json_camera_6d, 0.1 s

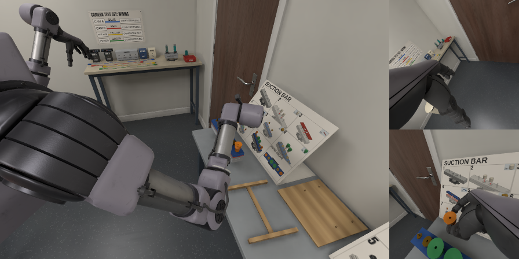R 204 -47 806, -35 20 91, 89 -25 39, 9, tips 15 30 124, 22 63 125, 5 45 62, -12 42 56, -28 40 50. L -556 -337 873, -1 79 62, -35 58 -74, 96, tips 15 12 123, 26 -105 124, 5 -106 125, -16 -106 122, -40 -102 103. Base. Camera 623, 1 -79 -62
{"right": {"position": [0.204, -0.047, 0.806], "rotation": [-0.303, -0.949, 0.087, 0.885, -0.246, 0.395], "gripper": 0.009, "thumb": [0.015, 0.030, 0.124], "index": [0.022, 0.063, 0.125], "middle": [0.005, 0.045, 0.062], "ring": [-0.012, 0.042, 0.056], "little": [-0.028, 0.040, 0.050]}, "left": {"position": [-0.556, -0.337, 0.873], "rotation": [0.936, 0.223, -0.272, -0.351, 0.576, -0.738], "gripper": 0.096, "thumb": [0.015, 0.012, 0.123], "index": [0.026, -0.105, 0.124], "middle": [0.005, -0.106, 0.125], "ring": [-0.016, -0.106, 0.122], "little": [-0.040, -0.102, 0.103]}, "base": [0.000, 0.000, 0.000]}

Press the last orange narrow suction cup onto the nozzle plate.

{"right": {"position": [0.178, -0.073, 0.841], "rotation": [-0.390, -0.918, 0.066, 0.801, -0.303, 0.517], "gripper": 0.000, "thumb": [0.020, 0.054, 0.116], "index": [0.020, 0.040, 0.116], "middle": [0.005, 0.045, 0.062], "ring": [-0.012, 0.043, 0.056], "little": [-0.028, 0.040, 0.050]}, "left": {"position": [-0.556, -0.338, 0.873], "rotation": [0.936, 0.221, -0.273, -0.351, 0.576, -0.738], "gripper": 0.096, "thumb": [0.015, 0.012, 0.123], "index": [0.026, -0.105, 0.124], "middle": [0.005, -0.106, 0.125], "ring": [-0.016, -0.106, 0.122], "little": [-0.040, -0.102, 0.103]}, "base": [0.000, 0.000, 0.000]}
